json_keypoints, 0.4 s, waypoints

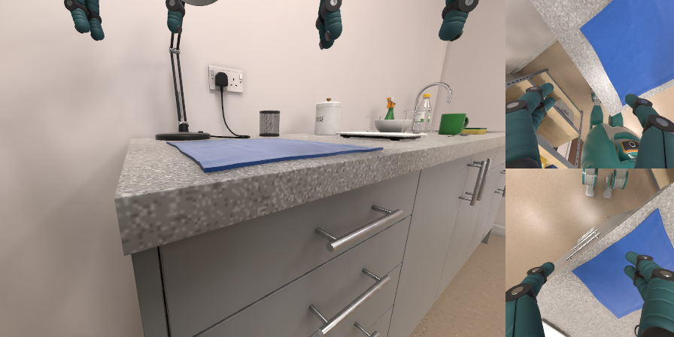R 441 -65 1055, 0 0 -100, -15 99 0, 105, tips 0 -62 146, 12 60 147, -12 60 147. L 433 254 1090, 0 0 -100, 16 -99 0, 105, tips 0 62 146, 12 -60 147, -12 -60 147. Camera 185 22 951, 95 23 -22, 24 -97 0
{"right": {"points": [441.2, -64.8, 1175.0, 450.8, -126.5, 1055.1, 431.5, -3.4, 1054.9], "thumb": [0.0, -61.8, 145.8], "index": [11.5, 59.9, 147.0], "middle": [-11.5, 59.9, 147.0]}, "left": {"points": [433.0, 254.4, 1210.3, 443.0, 192.5, 1090.4, 423.4, 316.2, 1090.3], "thumb": [0.0, 61.9, 145.9], "index": [11.5, -60.4, 146.9], "middle": [-11.5, -60.4, 146.9]}}

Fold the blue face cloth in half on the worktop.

{"right": {"points": [454.4, -67.2, 1164.3, 476.7, -111.4, 1044.4, 433.8, -23.0, 1044.2], "thumb": [0.0, -50.9, 145.8], "index": [11.5, 42.0, 146.9], "middle": [-11.5, 42.0, 146.9]}, "left": {"points": [415.1, 240.3, 1191.3, 437.1, 195.9, 1071.3, 393.7, 285.1, 1071.3], "thumb": [0.0, 51.6, 146.0], "index": [11.5, -42.2, 146.9], "middle": [-11.5, -42.2, 146.9]}}
